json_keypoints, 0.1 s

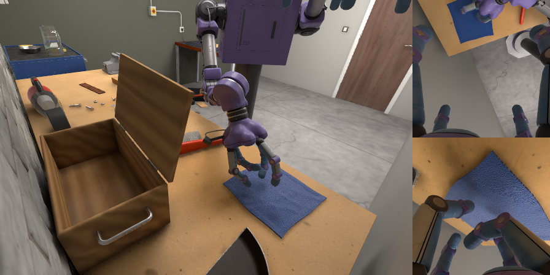R 753 -132 51, 43 30 -85, -57 82 1, 40, tips 0 -29 179, -23 0 138, 0 30 179, -72 0 179. L 685 -7 500, 0 0 -100, -44 -90 0, 195, tips 0 110 179, 110 0 179, 0 -110 179, -110 0 179. Camera 1196 -324 478, -84 7 -54, 5 100 5
{"right": {"points": [701.2, -168.9, 153.2, 769.7, -157.0, 50.9, 735.9, -108.0, 51.4], "thumb": [0.0, -29.5, 179.0], "index": [-22.5, 0.1, 137.6], "middle": [0.1, 29.7, 178.7], "ring": [-72.0, 0.0, 178.8]}, "left": {"points": [685.2, -7.0, 620.3, 637.9, -103.6, 500.3, 732.2, 90.0, 500.4], "thumb": [0.0, 109.8, 178.8], "index": [109.9, 0.0, 178.8], "middle": [0.0, -109.9, 178.8], "ring": [-109.9, 0.0, 178.8]}}

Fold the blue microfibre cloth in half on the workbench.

{"right": {"points": [748.2, -150.1, 160.0, 816.9, -138.5, 57.8, 782.9, -89.1, 58.1], "thumb": [0.0, -29.6, 178.5], "index": [-22.8, 0.1, 137.3], "middle": [0.2, 30.0, 178.8], "ring": [-72.4, 0.0, 178.8]}, "left": {"points": [685.2, -7.0, 620.3, 637.8, -103.7, 500.3, 732.2, 89.9, 500.3]}}
